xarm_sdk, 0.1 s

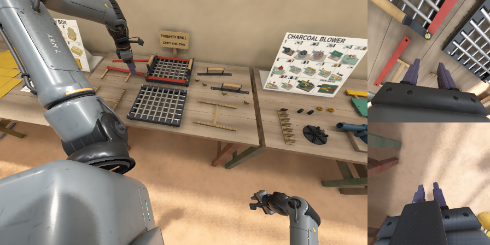R 554 -129 575, 0 -1 -100, 0 -100 1, 24. L 145 763 939, 0 0 -100, -12 -99 0, 44. Base. Head 68 60. Camera 185 62 1410, 19 46 -87, 93 -37 0
right.set_servo_cartesian([554.1, -129.3, 574.8, 179.7, -0.2, 0.0])
right.set_gripper_position(216)
left.set_servo_cartesian([145.4, 763.4, 939.2, -180.0, -0.3, -6.9])
left.set_gripper_position(399)
base.move(0.0, 0.0, 0.0)
head.move(68.0, 60.1)

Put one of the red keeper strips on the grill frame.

right.set_servo_cartesian([554.0, -129.3, 574.7, 179.7, -0.1, 0.0])
left.set_servo_cartesian([138.7, 797.4, 935.2, -180.0, -0.3, -14.9])
